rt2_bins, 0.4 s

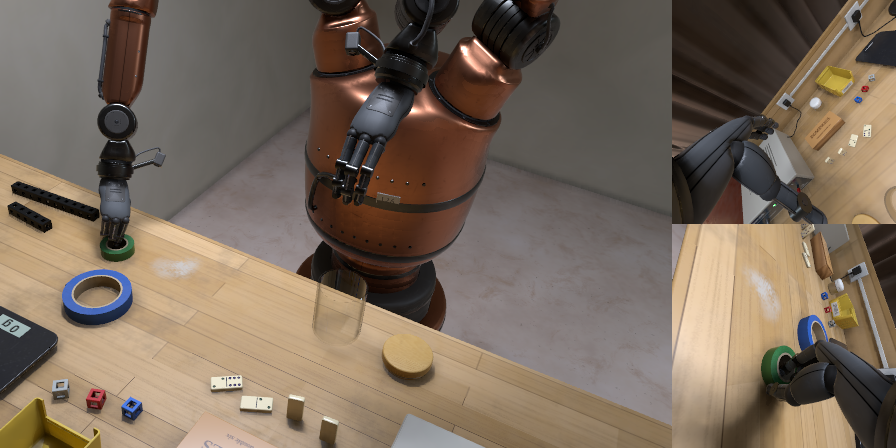R 430 -396 778, 5 -21 -98, 74 66 -10, 3, tips 12 28 105, 13 51 106, 5 37 63, -9 34 55. L 508 100 1145, 0 0 -100, -100 0 0, 81, tips 13 25 95, 18 -101 97, 3 -102 98, -11 -102 95. Camera 1144 315 1562, -75 -28 -60, -42 90 11

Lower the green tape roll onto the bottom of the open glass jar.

0 128 128 128 128 128 128 255 129 136 125 130 121 125 128 128 124 128 128 125 128 128 128 128 128 128 0 128 125 129 128 129 128 128 129 128 128 128 128
